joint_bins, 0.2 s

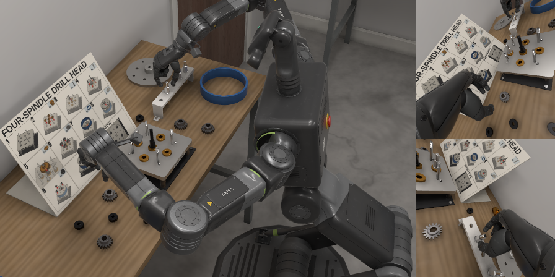R joints 129 65 -113 123 -99 56 -142, 475 -214 99, 0 1 -100, 91 42 0, 14, tips 15 27 124, 15 67 126, 6 44 74, -10 40 66, -22 39 60. L joints 117 63 -95 97 113 -65 -22, 518 259 142, 0 0 -100, -57 82 0, 34, tips 15 -22 124, 24 -71 125, 6 -71 125, -10 -40 66, -21 -39 60. Torso joints 182. Camera -45 1357 1391, 17 -71 -68, -97 -23 0

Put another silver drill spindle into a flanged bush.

128 128 128 128 128 128 128 20 128 132 128 128 124 128 128 128 128 128 128 128 128 128 128 128 128 128 128 128 128 128 91 128 128 128 128 128 128 128 128 128 128 128 128 128 128 128 128
